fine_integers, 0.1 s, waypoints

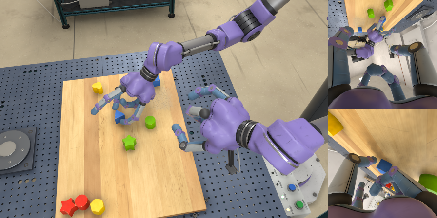R 803 -477 51, 65 -13 -75, 20 98 0, 50, tips 0 -35 179, -26 0 113, 0 35 179, -109 0 179. L 756 -198 307, 6 -88 -47, 86 28 -42, 70, tips 0 45 178, 110 0 179, 0 -44 179, 26 0 114. Camera 1074 81 899, -39 -44 -81, -75 66 0
80306,-47676,5125,2490,24104,-923,5007,0,-3510,17876,-2556,-6,11333,-9,3457,17940,-10947,-4,17896,75579,-19794,30730,11103,20122,-11646,6982,0,4503,17838,10983,0,17879,5,-4439,17878,2617,0,11391

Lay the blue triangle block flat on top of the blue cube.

80547,-47668,4727,2492,24077,-951,5004,0,-3563,17920,-2563,-7,11408,-8,3467,17936,-10934,-12,17901,75632,-19801,30710,11014,20206,-11710,6973,0,4458,17823,10987,0,17877,12,-4446,17887,2642,0,11452
